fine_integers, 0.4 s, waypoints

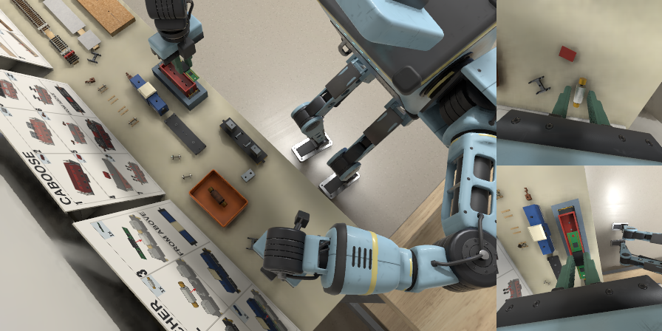R 508 -217 117, 0 0 -100, -99 -16 -1, 17. L 577 286 25, -1 2 -100, -22 97 3, 31. Camera 681 310 888, -19 -28 -94, -83 56 1
50837,-21717,11670,-23847,20349,-4,1699,57713,28552,2477,3533,-31102,-398,3078

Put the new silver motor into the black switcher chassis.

50838,-21710,11674,-23719,20497,8,0,57795,28500,1878,3580,-31108,-361,3078
